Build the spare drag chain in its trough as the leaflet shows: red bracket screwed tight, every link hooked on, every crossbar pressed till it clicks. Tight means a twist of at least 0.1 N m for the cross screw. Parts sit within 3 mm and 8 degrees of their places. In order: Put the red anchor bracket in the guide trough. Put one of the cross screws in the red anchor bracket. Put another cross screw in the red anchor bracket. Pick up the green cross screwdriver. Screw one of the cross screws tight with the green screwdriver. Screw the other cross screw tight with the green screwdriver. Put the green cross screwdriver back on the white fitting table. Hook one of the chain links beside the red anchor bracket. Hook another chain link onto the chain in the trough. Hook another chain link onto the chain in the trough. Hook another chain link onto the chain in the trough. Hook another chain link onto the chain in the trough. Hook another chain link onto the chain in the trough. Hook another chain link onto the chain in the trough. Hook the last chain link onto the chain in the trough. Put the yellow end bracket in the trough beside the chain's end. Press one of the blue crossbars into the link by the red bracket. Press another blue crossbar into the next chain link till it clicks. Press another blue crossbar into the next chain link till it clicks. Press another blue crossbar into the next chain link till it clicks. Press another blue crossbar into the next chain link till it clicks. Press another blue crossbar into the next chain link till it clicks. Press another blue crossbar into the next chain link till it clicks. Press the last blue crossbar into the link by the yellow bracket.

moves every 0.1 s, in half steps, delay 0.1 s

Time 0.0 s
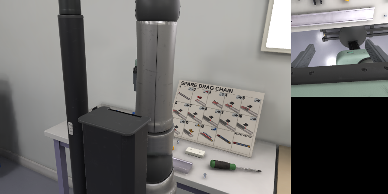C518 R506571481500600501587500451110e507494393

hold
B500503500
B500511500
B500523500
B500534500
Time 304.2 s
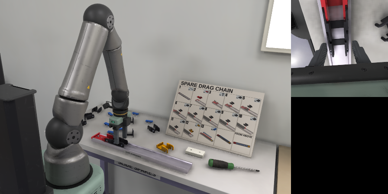C518 R475636509499600500550500587054e462502462

R508448551500514500500
R507456568500526500500
R505470572500532500500
R505482569500532500504
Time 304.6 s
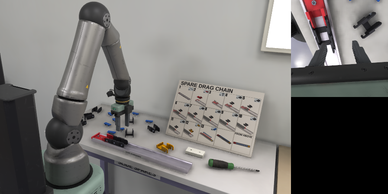C518 R477626524499600500566500575054e460502463

R506488563500532500500
R506492559500534500500
R505496553500534500500
R505498553500532500500
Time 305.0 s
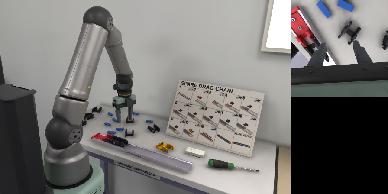C518 R478625536499600500581501558058e461506471

R505498553501532498500
R505500553503532499500
R505500556502532501500
R508500559500534500500
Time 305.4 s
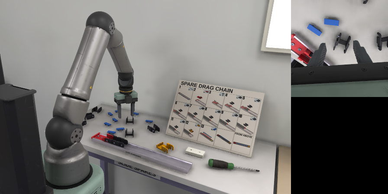C518 R479624549499600500594501533058e462510479

R505500565500534500500
R506502567500532500500
R509506574500532500500
R510508579500530500500
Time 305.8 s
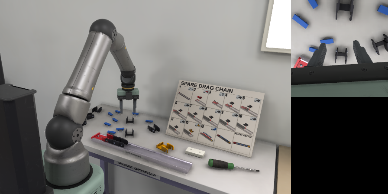C518 R481625563499600500599501511058e462518490

R508514576501522498500
R506518563501514498500
R503518539
R503514515
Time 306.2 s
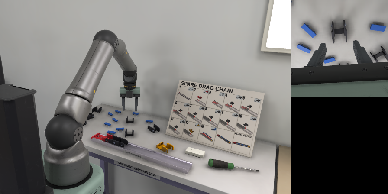C518 R482628576500600500600500499058e462527499

R503508504
R501506503
hold
R500502500
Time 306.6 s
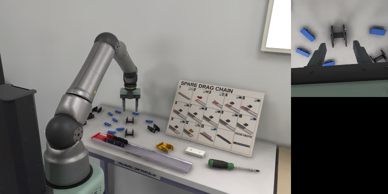C518 R482630577500600500600500499058e463528500

hold
hold
R500510500500500500503
R498520499500500500496
R498530499
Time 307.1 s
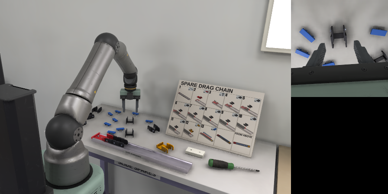C518 R482632577500600500600500499054e463529501

R498536499
R500542500
R502542501
R502530501
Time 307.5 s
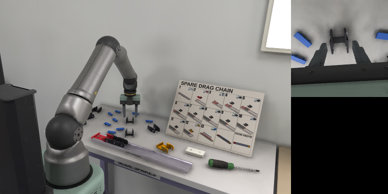C518 R482642577500600500600500499054e464533504

R500518500
R498510499
R499506497
R498504499
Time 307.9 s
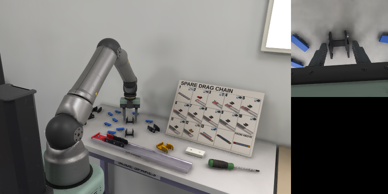C518 R482644576500600500600500499054e464534505

hold
R499502502
hold
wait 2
R500500500502500501460
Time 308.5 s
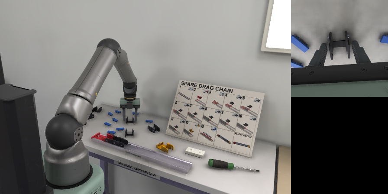C518 R482644577500600500600500499054e464534505

R500500500502500501460
R501500498500500500460
R500500500498500499490
R500500500500500500490
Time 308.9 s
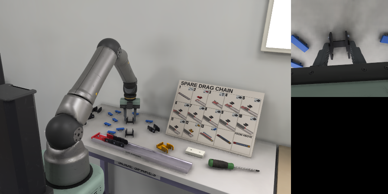C518 R482644577500600500600500499042e464534505

R500500500500500500490
hold
hold
hold
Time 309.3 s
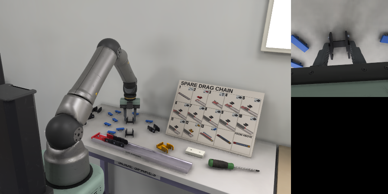C518 R482644576500600500600500499042e464534505

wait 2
R500490500
R499478497
R499462486500504500500
R500452472500508500500
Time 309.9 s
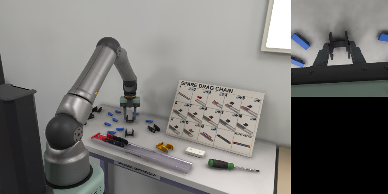C518 R482638574500600501600500497042e463531502

R499454461500518500500
R499464453499530502500
R500476452499534502500
R501484453500534500500
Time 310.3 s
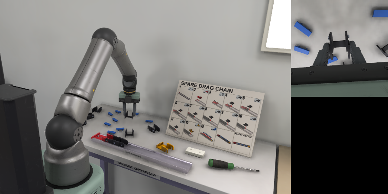C518 R482631565500600501598501479042e461521494

R500490459500536500500
R499492461498536499500
R501494462498534499500
R503492463500534500500
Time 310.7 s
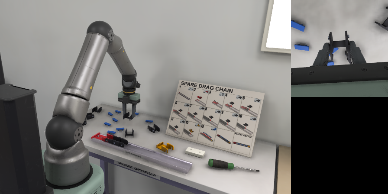C518 R482629555500600501587500450042e458516489

R501492466499534502500
R501494466499534502500
R501496466500534500500
R503498467500534500500
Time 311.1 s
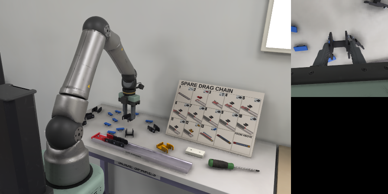C518 R482628548500600501571501429042e455512485

R502498469500534500500
R503498467498534499500
R503498467500534500500
R504498468500536500500
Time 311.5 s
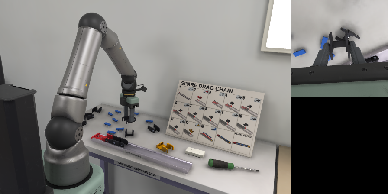C518 R482628542500600501552501415042e453509481

R502498469500534500500
R497498469500534500500
R498500467500534500500
R501500466500534500500
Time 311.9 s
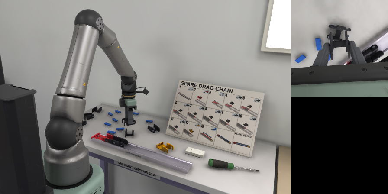C518 R482628534500600501525501403042e451507477

R501500466498534499500
R500500468498534499500
R503500467500536500500
R503502467500536500500
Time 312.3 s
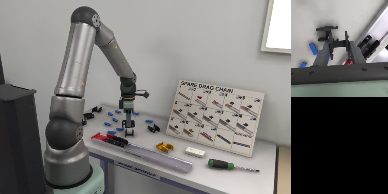C518 R482628527501600500501500400042e449504474

R504502465500534500500
R502502464500534500500
R502504460499534502500
R501504457500534500500
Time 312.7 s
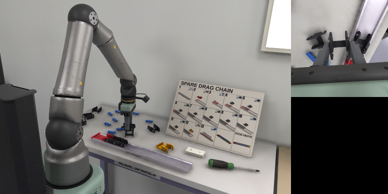C518 R483628519501600500475500403042e448503470

R501504453500534500500
R500508447500532500500
R503516446500526500500
R503522446500516500500
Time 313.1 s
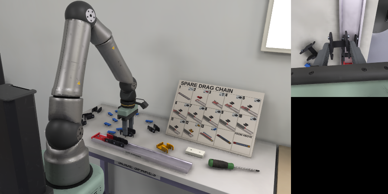C518 R483630508501600500452501412042e447501466

R502520464
R499514486498502499500
R500510496
R500506496500500500500
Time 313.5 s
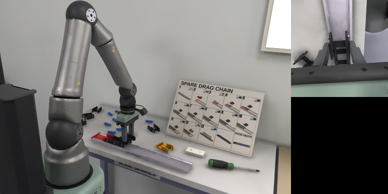C518 R483634503501600500450500414042e448501466

R500504496
R501504498
hold
hold
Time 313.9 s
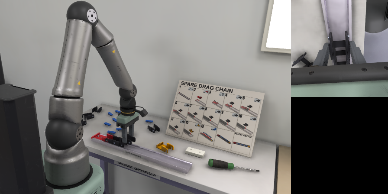C518 R483635502501600500450500414042e448501466

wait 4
R498502499
R497502501
R497500501
hold
hold
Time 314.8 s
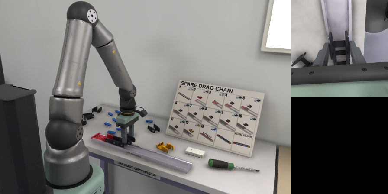C518 R483635502501600500450500414042e448501466

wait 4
R500502500
R500504500
hold
R500504500
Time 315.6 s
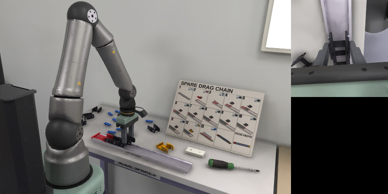C518 R483635502501600500450500414042e449501467

R500508500
R500510500
R500510500
R500510500
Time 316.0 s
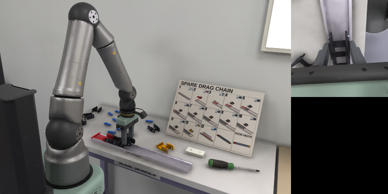C518 R483637502501600500450500414042e449502469

R503510499
R503510499
R500510500
R498508499
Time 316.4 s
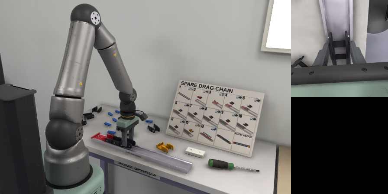C518 R483640502501600500449500414042e451503471

R500504500
R500504500
R500504500
R500504500
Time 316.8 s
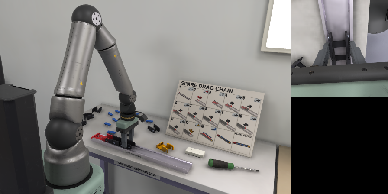C518 R483641502501600500450500414042e451504471

R500504500
R500504500
R500504500
R500506500
R500500500
hold
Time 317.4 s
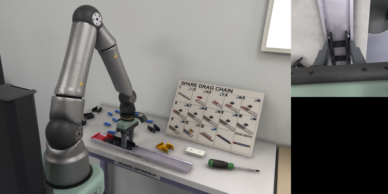C518 R483641502501600500450500414042e451504472

hold
hold
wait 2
R500500500500500500514
R500500500500500500512
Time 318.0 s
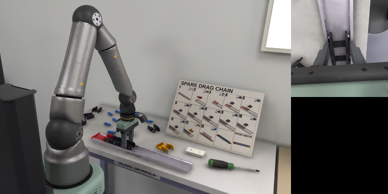C518 R483641502501600500450500414057e451504472

hold
hold
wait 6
R499490502
R498478508
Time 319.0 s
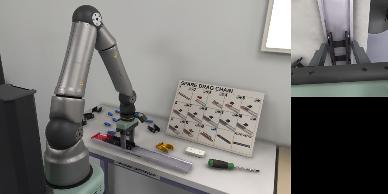C518 R483640502501600500449500414054e451504471

R492462523
R482454540
R473456560500494500500
R467464575500486500500
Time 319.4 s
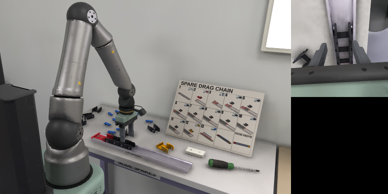C518 R480632509501600500450501413054e445501468

R460472579500478500500
R455478576500470500500
R458486575500466500500
R462492571500464500500
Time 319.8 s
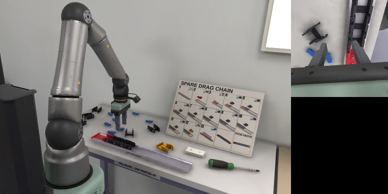C518 R470626528501600500471500404054e442503472

R465496565500464500500
R467496562502466501500
R471498559502466501500
R474498554500466500504
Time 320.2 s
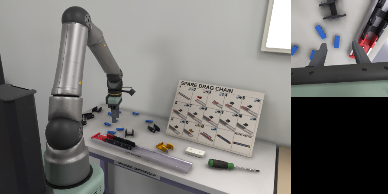C518 R464625540501600500494500400054e441506479

R475498552500464500500
R474498550500464500500
R476498551500466500500
R476498551502466501500
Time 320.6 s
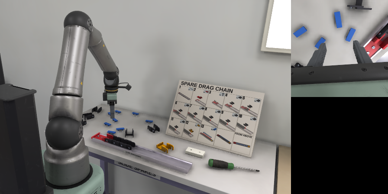C518 R458625552501600500521500402058e440510485

R476500551502464501500
R475500552500464500500
R470500554500466500503
R470500554500466500500
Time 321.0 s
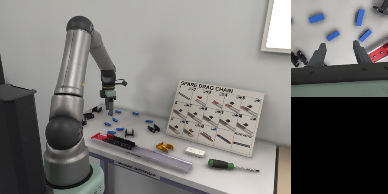C518 R453625563501600500547500412061e440515492

R471498555500466500496
R470498557500466500500
R472498558500464500500
R471500559502464501500
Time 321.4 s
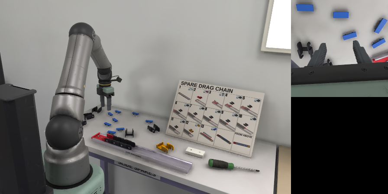C518 R445624577500600500571500430057e440522499

R472500562502466501500
R470498566500466500500
R466500568500466500500
R462504568500466500500
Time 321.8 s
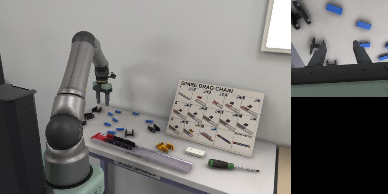C518 R439624592500600500587500451057e439532508

R457506572502466501500
R456510578502470501500
R465516574500484500500
R471520564
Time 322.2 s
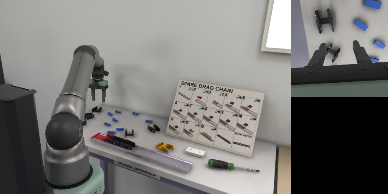C518 R431626606500600500595500469057e435552520

R482518540
R494514519503500499500
R498506508
R499506506
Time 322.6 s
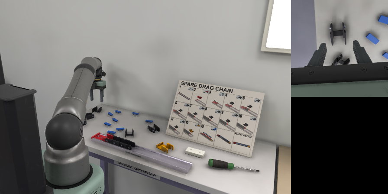C518 R427629614500600501596500470057e433565524

R499504506
R498502503
hold
hold
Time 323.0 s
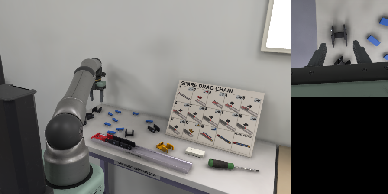C518 R427630615500600501595500470057e433567525

hold
hold
R500508500
R501520498500500500497
R501532498
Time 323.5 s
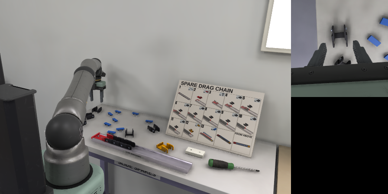C518 R427632614500600501595500470057e433567525

R502538501500500500507
R500544500
R500542500
R497528501
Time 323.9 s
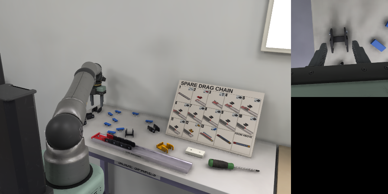C518 R427640614500600501595500470054e433570525

R497518501
R497510501
R500506500
R500504500
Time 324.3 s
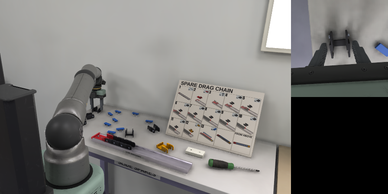C518 R427644615500600501595500470054e433572526

R500502500
hold
hold
hold
R500500500500502500460
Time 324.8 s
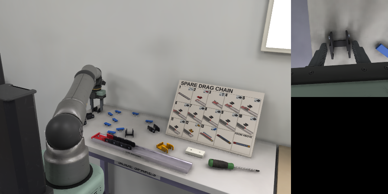C518 R427644615500600501595500470054e433572526

R500500500500502500460
R500500500500500500460
R500500500500498500490
R500500500500500500490
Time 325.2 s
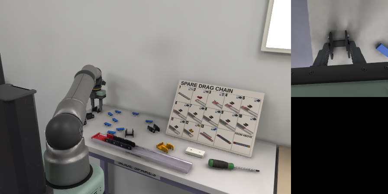C518 R427644615500600501595500470042e433572526

R500500500500500500490
hold
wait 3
R501490498
R504478493
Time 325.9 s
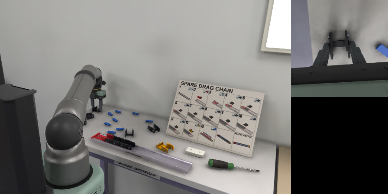C518 R427643614500600501595500470042e433571525

R513464477
R524456458500502500500
R536458440500508500500
R544466426499516502500
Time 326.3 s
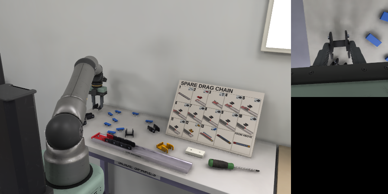C518 R432635606500600501595500468042e436551519

R546474418497524501500
R548480415498530499500
R544486417498534499500
R540486424499534502500
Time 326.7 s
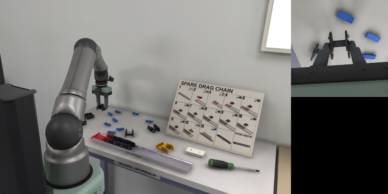C518 R442630588500600501585501448042e440531507

R538490432500534500500
R536492436498536499500
R532492440497536501500
R532492443498534499500
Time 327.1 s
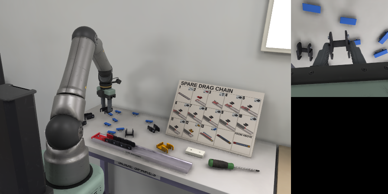C518 R450628573500600501568501427042e442521498

R532492443500534500500
R531494444500536500500
R534498443500536500500
R533500445500534500500
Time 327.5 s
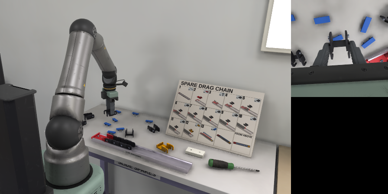C518 R458627559500600501543501410042e442514490

R534500443498534499500
R532500443497536501500
R531500442499536502500
R530502443500534500500
